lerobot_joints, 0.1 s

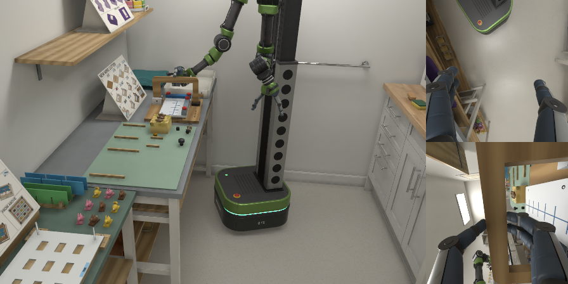R joints 4 12 41 133 -101 51, 533 -39 175, 39 92 0, 0 1 -100, 28, tips 0 -24 145, 12 22 145, -12 21 146. L joints 65 -18 125 -38 -98 -113, 137 487 168, 0 -6 -100, -78 62 -4, 126, tips 0 75 145, 12 -74 147, -12 -74 147. Torso joints 816. Base. Camera 860 2251 949, -22 -86 -46, -97 23 3
{"right_j1.pos": 3.8, "right_j2.pos": 12.2, "right_j3.pos": 40.8, "right_j4.pos": 132.7, "right_j5.pos": -100.9, "right_j6.pos": 50.6, "right_grip.pos": 22, "right_thumb_x.pos": 0.0, "right_thumb_y.pos": -23.6, "right_thumb_z.pos": 145.2, "right_index_x.pos": 11.5, "right_index_y.pos": 21.8, "right_index_z.pos": 145.2, "right_middle_x.pos": -11.5, "right_middle_y.pos": 21.5, "right_middle_z.pos": 145.6, "left_j1.pos": 64.6, "left_j2.pos": -17.6, "left_j3.pos": 124.7, "left_j4.pos": -37.8, "left_j5.pos": -97.6, "left_j6.pos": -112.5, "left_grip.pos": 100, "left_thumb_x.pos": 0.0, "left_thumb_y.pos": 75.2, "left_thumb_z.pos": 145.4, "left_index_x.pos": 11.5, "left_index_y.pos": -74.1, "left_index_z.pos": 146.5, "left_middle_x.pos": -11.5, "left_middle_y.pos": -74.1, "left_middle_z.pos": 146.5, "t1.pos": 815.8, "forward.pos": 0.0, "left.pos": 0.0, "turn_left.pos": 0.0}

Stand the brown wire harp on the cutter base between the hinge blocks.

{"right_j1.pos": 3.7, "right_j2.pos": 11.9, "right_j3.pos": 40.9, "right_j4.pos": 132.7, "right_j5.pos": -100.9, "right_j6.pos": 49.8, "right_grip.pos": 10, "right_thumb_x.pos": 0.0, "right_thumb_y.pos": 10.7, "right_thumb_z.pos": 129.1, "right_index_x.pos": 11.5, "right_index_y.pos": -6.6, "right_index_z.pos": 131.8, "right_middle_x.pos": -11.5, "right_middle_y.pos": -6.5, "right_middle_z.pos": 132.6, "left_j1.pos": 64.6, "left_j2.pos": -17.6, "left_j3.pos": 124.7, "left_j4.pos": -37.8, "left_j5.pos": -97.7, "left_j6.pos": -112.5, "left_grip.pos": 100, "left_thumb_x.pos": 0.0, "left_thumb_y.pos": 75.2, "left_thumb_z.pos": 145.4, "left_index_x.pos": 11.5, "left_index_y.pos": -74.1, "left_index_z.pos": 146.5, "left_middle_x.pos": -11.5, "left_middle_y.pos": -74.1, "left_middle_z.pos": 146.5, "t1.pos": 815.7, "forward.pos": 0.1, "left.pos": 0.0, "turn_left.pos": 0.0}
